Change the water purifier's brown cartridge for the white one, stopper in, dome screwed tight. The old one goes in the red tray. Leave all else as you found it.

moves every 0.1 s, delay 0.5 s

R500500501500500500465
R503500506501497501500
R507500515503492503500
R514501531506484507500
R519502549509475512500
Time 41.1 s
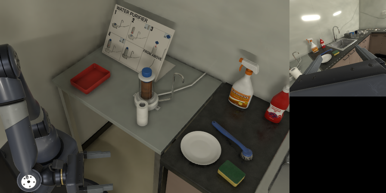C546 R475700365599507515516491402110e402626401

R521504560510470517500
R519506565509469521500
R516507566505470524500
R513508567502471525500
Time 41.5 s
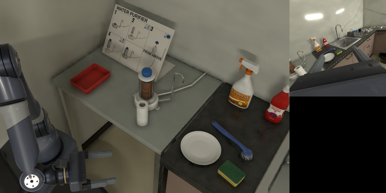C546 R479701374593513533534499406077e403626402

R511509566498473526500
R509510564494475527500
R507510564490477526500
R507510563486480524500
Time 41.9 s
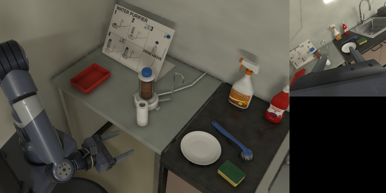C546 R486703399566530568565522427075e408626405

R507510560482483521500
R507510560479486518500
R507510558477489514500
R507509560475490511500
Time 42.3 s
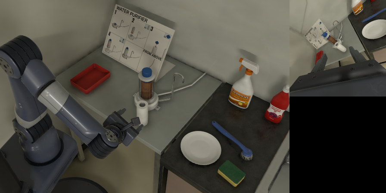C546 R489708430514558580574547453075e415627410

R507508558476493506500
R508507559476495501500
R508505559477497496500
R508504560478498493500
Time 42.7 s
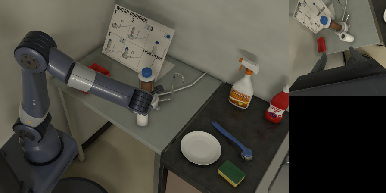C546 R492713455482581556572550451075e425629420

R506503559481500490500
R505501557485501487500
R503500546490501488500
R501500530494501492500
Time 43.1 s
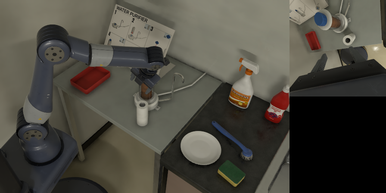C546 R495715481480595522576529442075e432633434

R500499516498501495500
R500499507
R500499501500500499500
hold
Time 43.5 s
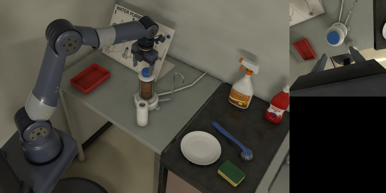C546 R497716501495600503578505438075e434638450

hold
hold
hold
hold
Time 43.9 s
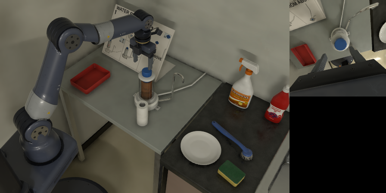C546 R497716506500600500578500437075e433639453

R499499499
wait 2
R500500499500500500493
R503505499500501500500
R507511499500502500485
R510519498
R510525498500501500500
R506523499
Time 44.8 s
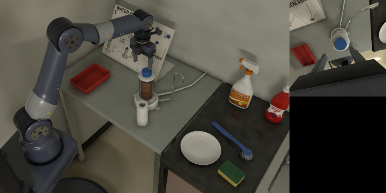C546 R497716506500600500578500437070e433639453

R502516500
R500508499
hold
hold
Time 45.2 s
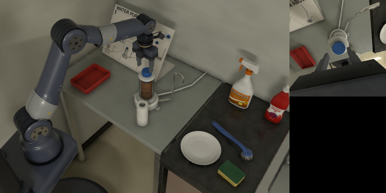C546 R501724506500600500576500436060e437642455

R499499499500500500460
R499499499500500500460
R499499500500500500460
R500500500500500500460
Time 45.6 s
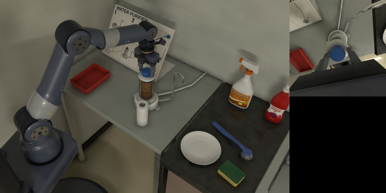C546 R501729506500600500576500435060e438643456

R500500499500500500490
R500500499500500500490
R500500499500500500490
hold
hold
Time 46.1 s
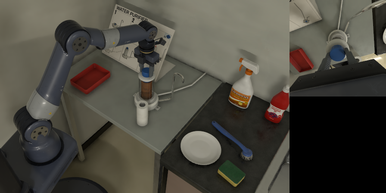C546 R501729506500600500576500435045e438643456

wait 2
R500500500500491500500
R501499500500479499500
R501499500500461499500
R501499500500447499500
R500499500500441499500
R500499501500440499500
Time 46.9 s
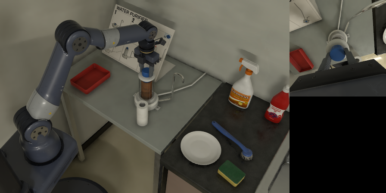C546 R501729506500600500579500439045e438643456

R499499501500441498500
R499499500500440498500
R499499500500441498500
R498499500500441498500
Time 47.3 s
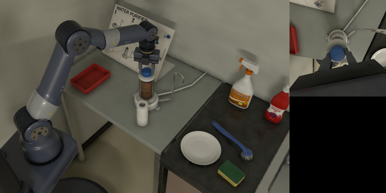C546 R502729505499600500600501506045e439643456

R498499500500441498500
R497499500501441498500
R497499499501440499500
R497499499500440499500
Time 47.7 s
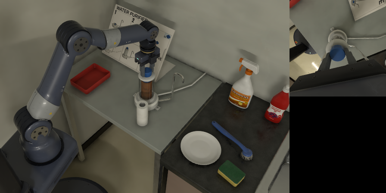C546 R502728506499600499550501587045e439644456

R497499498500441499500
R497499498500441499500
R498499497499441499500
R498499497499440499500
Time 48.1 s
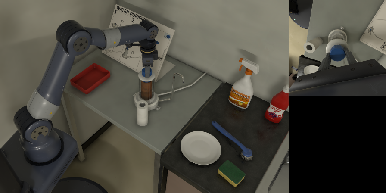C546 R502728506500600500464500593045e439644456

R498499497499441499500
R499499497499440498500
R499499496499440498500
R500499497500441498500
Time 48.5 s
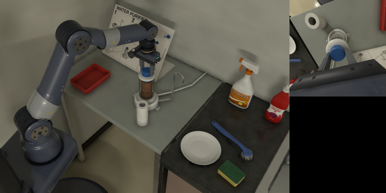C546 R502728507499600500405499531045e439643456

R500499497500441498500
R501499497500440497500
R501499497500440497500
R501499498501442497500
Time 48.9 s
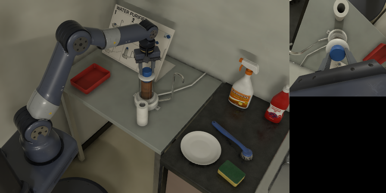C546 R501728506498600500416499445045e439644456

R501499498501444498500
R501499499501451498500
R501499499501471498500
R501500499501489499500
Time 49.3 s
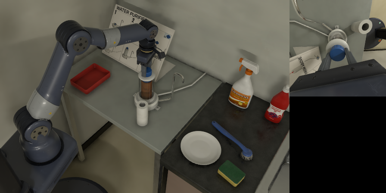C546 R501728506498600499490499401045e439644456

R501500499501498499500
hold
R501500499501501499514
R501500499501504499510
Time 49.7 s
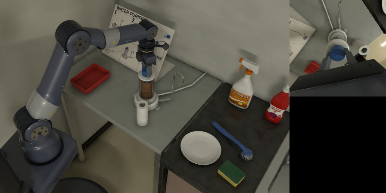C546 R501728506499600499545500411045e439643456

R501499500501511499500
R500499500501530500500
R499499499501549500500
R499500499500559500500
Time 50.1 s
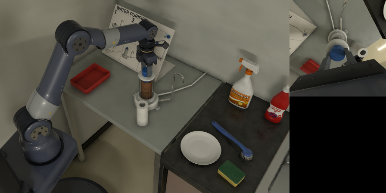C546 R501728506499600499546500411053e439643456

R499499500500559500500
R499500500501558501500
R499499499501559501500
R500499499500559500500
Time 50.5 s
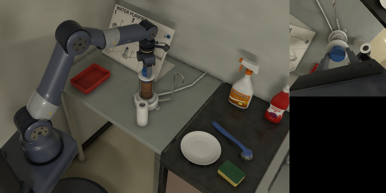C546 R502728506500600500505500400055e438643456

R500499499500560500500
R499500499501559501500
R499500499501559501500
R500499499501560500500
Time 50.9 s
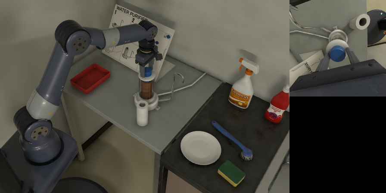C546 R501728506500600500426500433055e438643456

R500499499500560500500
R499499499500559501500
R499500500501560501500
R499500500501559500500
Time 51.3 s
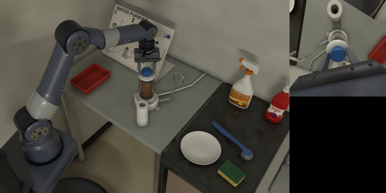C546 R501728506500600500401500516055e438643456

R499499499501558500500
R500499499501560501500
R500499499501559501500
R500500499500558501500
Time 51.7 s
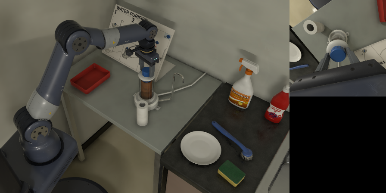C546 R502728506500600500452500588055e438643456

R499499500500556500500
R499499500500539500500
R499499499501520500460
R500500499501504500460
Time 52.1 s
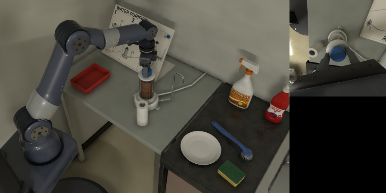C546 R502728506500600500538500593055e438643456

R500499499500491500460
R499499499499470500490
R499499499499451499490
R499499499499442499490
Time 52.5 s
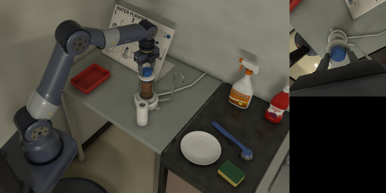C546 R501728506500600500583500556050e438643456

R499499499499439499500
R499499499499440499500
R499499498499440499500
R499499498499440499500
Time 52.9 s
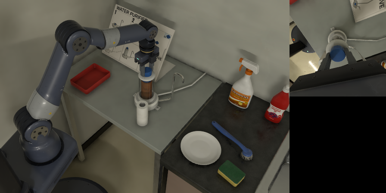C546 R502728506500600500545500589045e438643456

R499499498499442498500
R499499498499441498500
R499499498499440498500
R499499498499440498500
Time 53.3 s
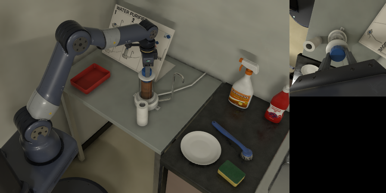C546 R502728506499600500468499595045e439643456

R499499498500440498500
R499499498500441497500
R499499498500440497500
R500499498500441497500
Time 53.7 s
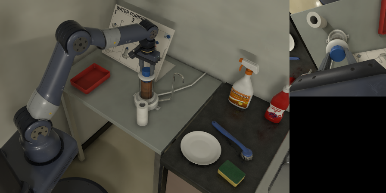C546 R502728506499600500406499535045e439643456

R500499498500442497500
R500499498501440497500
R500499498501441497500
R500499499501440498500
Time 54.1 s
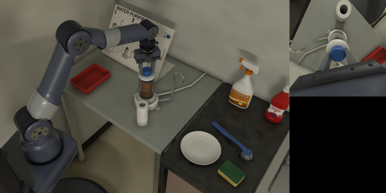C546 R501728506498600500415498448045e439644456

R500499499501443498500
R500499499501460498500
R500499499501479499500
R500499499501492499500
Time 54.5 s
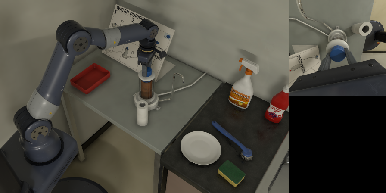C546 R501728506499600499486499401045e439644456

hold
hold
R500499499501504499514
R500499499501511499510
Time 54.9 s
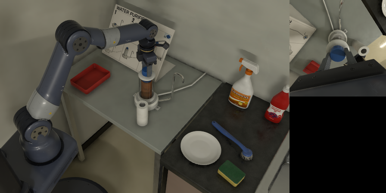C546 R501727506499600499546499411045e439643456

R500499499501530499500
R499499499501549500500
R499500499501558500500
R499500499501560500500
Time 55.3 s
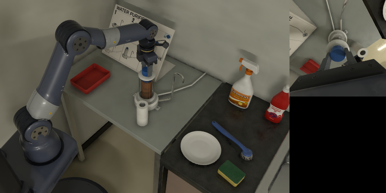C546 R502727506499600499544499410048e439643456

R499499500501559501500
R499499500501560501500
R500500499500558501500
R500500499500559501500
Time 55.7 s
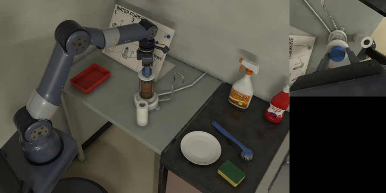C546 R502727506500600500482500402055e438643456

R500500499500559500500
R499499499501560500500
R499499500501560500500
R499499499501559501500
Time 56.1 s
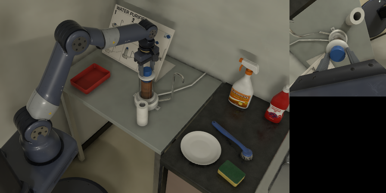C546 R501727506500600500412500452055e438643456

R499500499501559501500
R500499499500560501500
R500499500500559501500
R499500500501560500500
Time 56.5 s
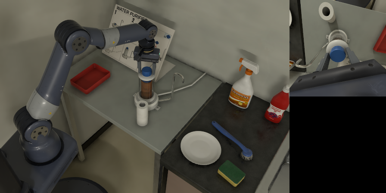C546 R502727506500600500408500538055e438643455

R499499499501560500500
R499499499501559501500
R500500499500559501500
R500500499500556500500
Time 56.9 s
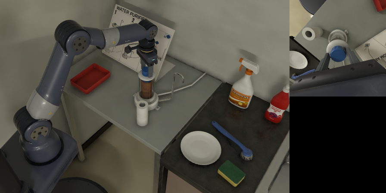C546 R502727506500600500471500596055e438643456

R500499500500539500500
R499499500501521500460
R499499499501504500460
R499499499500491500460
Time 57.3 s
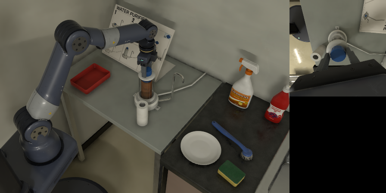C546 R502727506500600500557500582055e438643456

R499499498499470500490
R499499498499451499490
R499498498499442499490
R499498498499441499500
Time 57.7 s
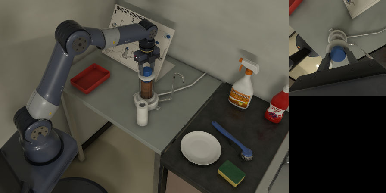C546 R502728506500600500583500556045e438643456

R499498498499440499500
R499498498499440498500
R499498498499440498500
R499498499499441498500
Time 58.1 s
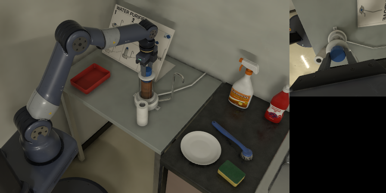C546 R502727506499600500524500597045e438643456

R499498498499439499500
R499498498499440498500
R499498498499441498500
R499498498499440498500
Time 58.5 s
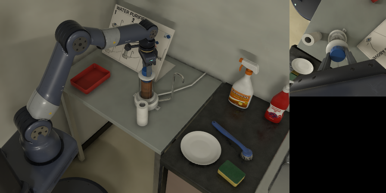C546 R502727506499600500440499580045e438643456

R499498498500440498500
R499498498500440498500
R499498499500441497500
R499498499500441497500
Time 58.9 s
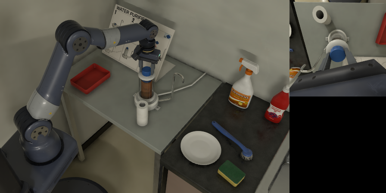C546 R502727506499600500401499514045e439643456

R499498499501439497500
R499498499501440498500
R499498499501440498500
R499498499501443498500
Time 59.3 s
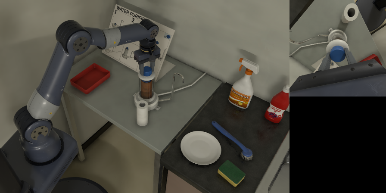C546 R502727506498600499435498424045e439644456

R499498499501461498500
R499499499501478499500
R499499499501491499500
hold
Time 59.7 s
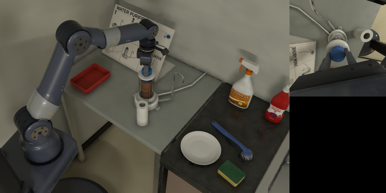C546 R502727506499600499508499400045e439644456

hold
R499499499500500500500
hold
hold
